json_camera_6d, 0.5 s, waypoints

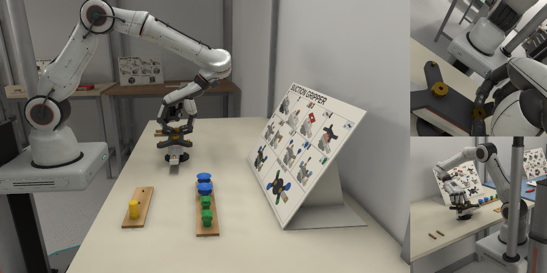R -108 -16 1068, -9 95 31, -100 -8 -6, 4, tips 20 47 154, 31 83 157, 9 62 94, -14 58 83, -30 58 75. Base. Camera 1253, -2 -95 -31
{"arm": {"position": [-0.108, -0.016, 1.068], "rotation": [0.029, 0.315, -0.949, -0.995, -0.078, -0.056], "gripper": 0.004, "thumb": [0.020, 0.047, 0.154], "index": [0.031, 0.083, 0.157], "middle": [0.009, 0.062, 0.094], "ring": [-0.014, 0.058, 0.083], "little": [-0.030, 0.058, 0.075]}, "base": [0.000, 0.000, 0.000]}

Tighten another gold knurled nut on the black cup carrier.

{"arm": {"position": [-0.107, -0.016, 1.068], "rotation": [-0.245, 0.314, -0.917, -0.966, -0.160, 0.203], "gripper": 0.000, "thumb": [0.028, 0.065, 0.145], "index": [0.029, 0.064, 0.146], "middle": [0.009, 0.064, 0.088], "ring": [-0.015, 0.060, 0.079], "little": [-0.031, 0.060, 0.072]}, "base": [0.000, 0.000, 0.000]}
